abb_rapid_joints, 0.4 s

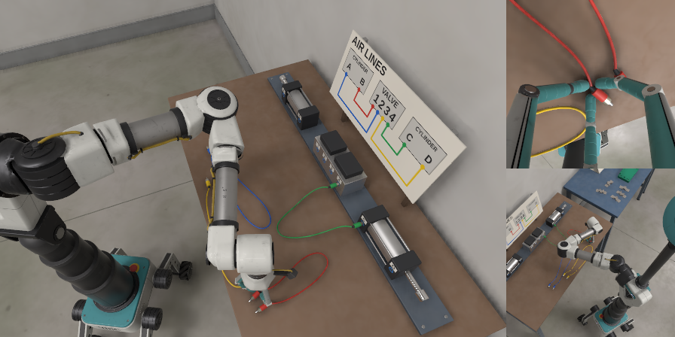R joints 81 46 114 125 106 81 -145, -67 -639 13, 1 0 -100, -88 48 -1, 12, tips 0 -9 200, 12 7 200, -13 7 200. Torso joints 400. Base. Camera -313 -689 968, 56 10 -82, 11 -99 -4
MoveAbsJ [80.9,45.8,113.8,125.2,105.9,81.1,-145.1], vmax, fine, tool0;
g_MoveTo 12.2;
Set_thumb [0.0,-8.9,200.0];
Set_index [12.2,6.8,200.2];
Set_middle [-12.7,7.3,200.0];
Set_torso [400.1];
Set_base [0.0,0.0,0.0];

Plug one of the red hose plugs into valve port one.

g_MoveTo 5.8;
Set_thumb [0.0,0.5,199.6];
Set_index [11.6,6.9,199.8];
Set_middle [-12.1,7.3,199.2];
Set_base [0.0,-0.2,0.0];
